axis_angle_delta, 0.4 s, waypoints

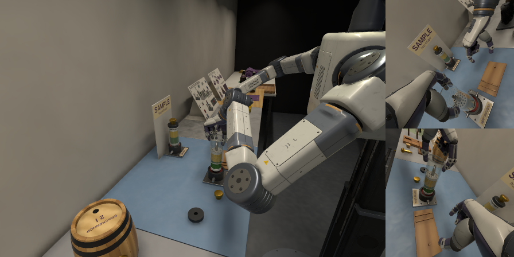R 470 -204 133, -13 12 -98, 64 77 1, 41, tips 15 8 125, 15 85 126, 6 43 74, -10 40 66, -21 39 60. L 455 -16 203, 0 1 -100, -87 49 0, 51, tips 15 -14 124, 24 -81 125, 6 -80 125, -10 -43 56, -22 -42 51. Base. Camera 283 722 608, 32 -85 -42, -94 -34 -4

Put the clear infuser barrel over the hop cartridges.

right position: 0.0 0.0 0.0; gripper: 4.1; thumb: 0.0 0.0 0.0; index: 0.0 0.1 0.0; middle: 0.0 0.0 0.0; ring: 0.0 0.0 0.0; little: 0.0 0.0 0.0
left position: 0.0 0.0 -1.1; gripper: 3.7; thumb: -0.1 -1.5 -0.2; index: -0.1 0.7 -0.1; middle: 0.1 0.8 -0.2; ring: 0.0 0.0 0.0; little: 0.0 0.0 0.0
base: 0.0 0.0 0.0
